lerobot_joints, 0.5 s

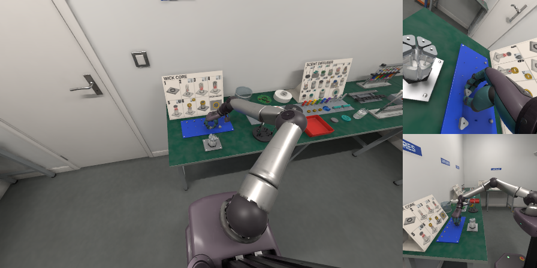R joints 44 74 59 72 -24 52 -78, 625 -18 804, 0 0 -100, 25 97 0, 15, tips 15 31 124, 24 61 125, 6 61 124, -10 42 60, -21 40 55. Torso joints 638. Base. Head -9 52. Camera 18 141 1517, 61 -9 -79, -15 -99 0
{"j1.pos": 43.7, "j2.pos": 74.0, "j3.pos": 58.7, "j4.pos": 72.2, "j5.pos": -23.7, "j6.pos": 52.0, "j7.pos": -78.1, "grip.pos": 16, "thumb_x.pos": 14.6, "thumb_y.pos": 30.8, "thumb_z.pos": 123.9, "index_x.pos": 23.9, "index_y.pos": 60.9, "index_z.pos": 125.0, "middle_x.pos": 6.2, "middle_y.pos": 61.5, "middle_z.pos": 124.5, "ring_x.pos": -9.8, "ring_y.pos": 41.7, "ring_z.pos": 59.8, "little_x.pos": -21.3, "little_y.pos": 40.0, "little_z.pos": 54.6, "t1.pos": 638.0, "forward.pos": 0.0, "left.pos": 0.0, "turn_left.pos": 0.0, "pan.pos": -8.6, "tilt.pos": 51.6}

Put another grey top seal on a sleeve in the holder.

{"j1.pos": 44.8, "j2.pos": 70.8, "j3.pos": 58.4, "j4.pos": 75.3, "j5.pos": -22.6, "j6.pos": 48.7, "j7.pos": -73.3, "grip.pos": 0, "thumb_x.pos": 14.9, "thumb_y.pos": 34.6, "thumb_z.pos": 122.9, "index_x.pos": 23.5, "index_y.pos": 58.4, "index_z.pos": 124.3, "middle_x.pos": 6.2, "middle_y.pos": 60.0, "middle_z.pos": 123.9, "ring_x.pos": -9.9, "ring_y.pos": 41.8, "ring_z.pos": 59.6, "little_x.pos": -20.4, "little_y.pos": 40.0, "little_z.pos": 55.4, "t1.pos": 638.0, "forward.pos": 0.0, "left.pos": 0.0, "turn_left.pos": 0.0, "pan.pos": -8.6, "tilt.pos": 51.6}
